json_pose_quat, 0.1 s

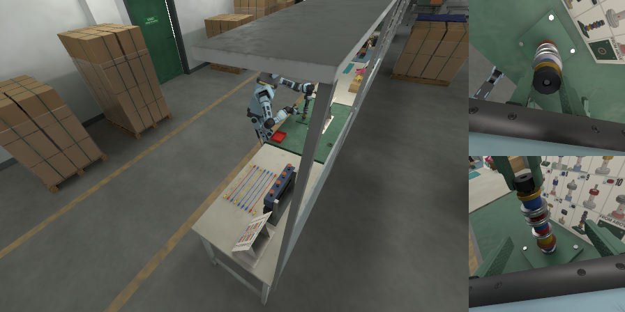R 441 -109 995, 74 60 -31, 63 -78 0, 110. L 500 -34 1047, -2 0 -100, 39 -92 0, 39. Base. Camera 441 -2267 2272, -28 67 -69, 94 32 -7
{"right": {"position": [0.441, -0.109, 0.995], "rotation": [0.195, -0.763, -0.270, -0.553], "gripper": 0.110}, "left": {"position": [0.500, -0.034, 1.047], "rotation": [0.000, -0.980, -0.197, 0.009], "gripper": 0.039}, "base": [0.000, 0.000, 0.000]}

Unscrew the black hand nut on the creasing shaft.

{"left": {"rotation": [0.000, -0.931, -0.364, 0.005], "gripper": 0.036}}
